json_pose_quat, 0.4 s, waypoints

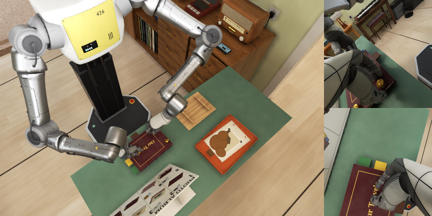R 520 -110 55, 24 67 -70, -23 -66 -71, 10, tips 16 32 134, 16 69 136, 7 47 80, -11 44 71. L 471 44 48, -1 2 -100, 22 98 2, 36, tips 14 -24 134, 25 -77 136, 7 -77 135, -11 -44 71. Base. Camera 851 -241 1108, -38 32 -87, 63 78 1
{"right": {"position": [0.520, -0.110, 0.055], "rotation": [0.381, -0.909, 0.153, -0.067], "gripper": 0.010, "thumb": [0.016, 0.032, 0.134], "index": [0.016, 0.069, 0.136], "middle": [0.007, 0.047, 0.080], "ring": [-0.011, 0.044, 0.071]}, "left": {"position": [0.471, 0.044, 0.048], "rotation": [0.005, -0.109, -0.994, -0.011], "gripper": 0.036, "thumb": [0.014, -0.024, 0.134], "index": [0.025, -0.077, 0.136], "middle": [0.007, -0.077, 0.135], "ring": [-0.011, -0.044, 0.071]}, "base": [0.000, 0.000, 0.000]}

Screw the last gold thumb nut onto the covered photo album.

{"right": {"position": [0.519, -0.110, 0.049], "rotation": [0.380, -0.910, 0.155, -0.066], "gripper": 0.022, "thumb": [0.016, 0.033, 0.134], "index": [0.013, 0.093, 0.137], "middle": [0.006, 0.047, 0.080]}, "left": {"position": [0.470, 0.043, 0.048], "rotation": [0.003, 0.320, -0.947, 0.000], "index": [0.026, -0.077, 0.136], "middle": [0.007, -0.077, 0.136], "ring": [-0.011, -0.044, 0.070]}, "base": [0.000, -0.001, 0.000]}
